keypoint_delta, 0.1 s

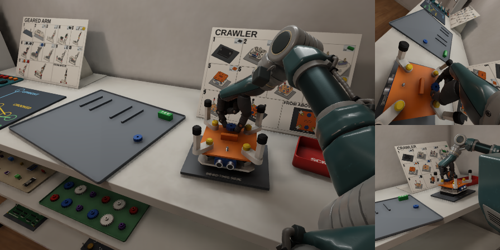R 108 297 477, 0 100 -1, -78 0 62, 11, tips 16 29 124, 15 64 125, 7 45 62, -10 43 56, -22 41 51. Camera 377, -1 53 85, 100 1 0

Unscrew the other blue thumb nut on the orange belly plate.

R500500500491499506509499493t500506499i501495499m500500500r500499500l501500500
